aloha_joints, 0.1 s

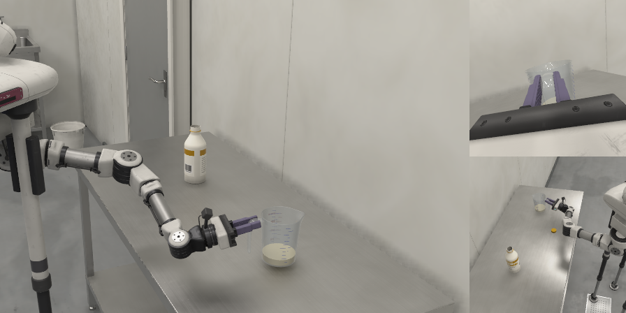R joints 62 83 107 70 18 -81 69, 282 -787 143, 52 -83 21, -85 -53 -1, 22. Torso joints 638. Camera -1137 -1161 899, 89 28 -35, 31 -95 3
[1.086, 1.445, 1.875, 1.223, 0.308, -1.405, 1.196, 0.20, 0.638]

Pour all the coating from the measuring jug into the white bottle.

[1.089, 1.444, 1.881, 1.216, 0.316, -1.408, 1.187, 0.00, 0.667]
